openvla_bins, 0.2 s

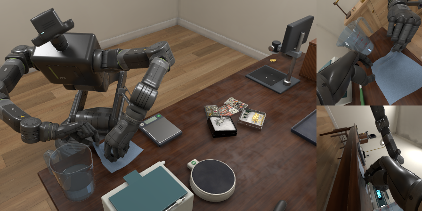R -226 136 1010, 74 66 11, 65 -75 13, 0, tips 13 41 125, 23 47 124, 2 48 126, -10 43 56, -22 42 51. L -131 161 936, 1 79 61, 77 -40 50, 27, tips 15 -26 124, 24 -67 125, 7 -68 125, -10 -40 66, -22 -40 59. Camera 750, -1 -79 -61

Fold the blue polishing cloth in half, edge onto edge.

128 128 128 128 128 128 1 128 128 128 128 128 128 128 128 128 128 128 128 128 128 128 122 138 128 128 125 126 71 128 128 128 128 128 128 128 128 128 128 128 128 128 128 128
